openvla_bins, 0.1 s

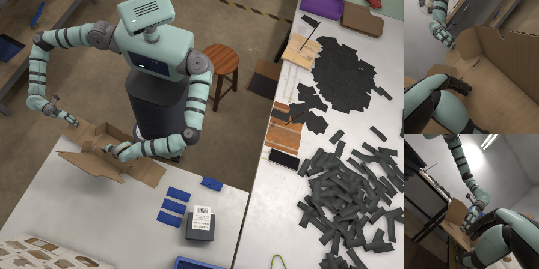R -636 -51 1282, 48 61 63, 74 11 -67, 30, tips 13 18 105, 18 60 105, 4 60 105. L -434 95 1266, -13 41 90, 91 42 -6, 81, tips 13 7 103, 18 -87 105, 4 -87 106. Base. Camera 1992, 10 -41 -91

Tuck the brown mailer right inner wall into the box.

132 126 118 128 128 128 72 128 131 127 128 126 128 128 128 128 128 128 128 128 128 128 210 128 128 128 128 128 128 128 128 128 128 128 128
